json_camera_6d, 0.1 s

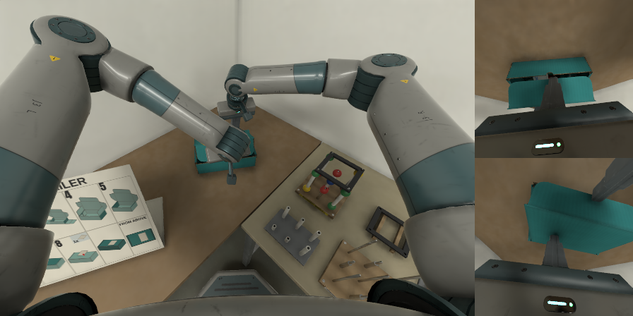R -12 -114 737, -6 43 90, -97 20 -16, 0. L -51 -3 665, -15 11 98, -97 20 -17, 0. Base. Head -2 50. Camera 625, 0 -64 -77
{"right": {"position": [-0.012, -0.114, 0.737], "rotation": [0.252, 0.878, -0.406, -0.966, 0.203, -0.161], "gripper": 0.000}, "left": {"position": [-0.051, -0.003, 0.665], "rotation": [0.215, 0.974, -0.077, -0.965, 0.200, -0.168], "gripper": 0.000}, "base": [0.000, 0.000, 0.000], "head": [-0.036, 0.872]}

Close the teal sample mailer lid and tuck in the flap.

{"right": {"position": [-0.012, -0.110, 0.739], "rotation": [0.254, 0.875, -0.413, -0.965, 0.204, -0.162], "gripper": 0.002}, "left": {"position": [-0.052, -0.006, 0.673], "rotation": [0.216, 0.974, -0.071, -0.965, 0.202, -0.166], "gripper": 0.000}, "base": [0.000, 0.000, 0.000], "head": [-0.035, 0.871]}
